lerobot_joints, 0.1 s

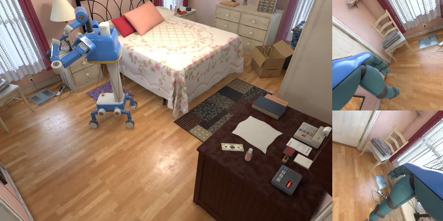R joints 68 79 -55 140 -117 83 -101, 468 -180 1004, 0 0 -100, 100 -1 0, 96, tips 15 -13 123, 21 105 124, 4 106 126. L joints 46 63 -28 139 56 -101 68, 469 171 1006, 0 0 -100, -100 0 0, 48, tips 15 -15 124, 21 -78 125, 4 -79 125. Torso joints 568. Base. Camera -800 2312 2121, 2 -75 -66, -100 -1 -2
{"right_j1.pos": 67.9, "right_j2.pos": 78.9, "right_j3.pos": -55.2, "right_j4.pos": 140.2, "right_j5.pos": -117.5, "right_j6.pos": 82.9, "right_j7.pos": -100.9, "right_grip.pos": 100, "right_thumb_x.pos": 15.3, "right_thumb_y.pos": -12.7, "right_thumb_z.pos": 122.9, "right_index_x.pos": 21.2, "right_index_y.pos": 105.4, "right_index_z.pos": 124.1, "right_middle_x.pos": 4.3, "right_middle_y.pos": 106.3, "right_middle_z.pos": 125.6, "left_j1.pos": 45.9, "left_j2.pos": 63.1, "left_j3.pos": -28.4, "left_j4.pos": 138.9, "left_j5.pos": 55.8, "left_j6.pos": -100.6, "left_j7.pos": 67.7, "left_grip.pos": 50, "left_thumb_x.pos": 15.4, "left_thumb_y.pos": -15.2, "left_thumb_z.pos": 124.4, "left_index_x.pos": 21.1, "left_index_y.pos": -78.3, "left_index_z.pos": 125.3, "left_middle_x.pos": 4.3, "left_middle_y.pos": -78.7, "left_middle_z.pos": 125.3, "t1.pos": 567.9, "forward.pos": 0.0, "left.pos": 0.0, "turn_left.pos": 0.0}

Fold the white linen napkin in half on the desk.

{"right_j1.pos": 68.8, "right_j2.pos": 77.6, "right_j3.pos": -55.4, "right_j4.pos": 140.5, "right_j5.pos": -117.5, "right_j6.pos": 84.6, "right_j7.pos": -99.9, "right_grip.pos": 100, "right_thumb_x.pos": 15.4, "right_thumb_y.pos": -12.7, "right_thumb_z.pos": 123.1, "right_index_x.pos": 21.2, "right_index_y.pos": 105.6, "right_index_z.pos": 124.1, "right_middle_x.pos": 4.4, "right_middle_y.pos": 106.9, "right_middle_z.pos": 125.2, "left_j1.pos": 44.3, "left_j2.pos": 64.5, "left_j3.pos": -26.9, "left_j4.pos": 139.6, "left_j5.pos": 56.4, "left_j6.pos": -99.5, "left_j7.pos": 67.3, "left_grip.pos": 50, "left_thumb_x.pos": 15.3, "left_thumb_y.pos": -14.7, "left_thumb_z.pos": 124.5, "left_index_x.pos": 21.0, "left_index_y.pos": -78.4, "left_index_z.pos": 125.7, "left_middle_x.pos": 4.2, "left_middle_y.pos": -78.7, "left_middle_z.pos": 125.4, "t1.pos": 567.9, "forward.pos": -11.1, "left.pos": 20.8, "turn_left.pos": 2.8}
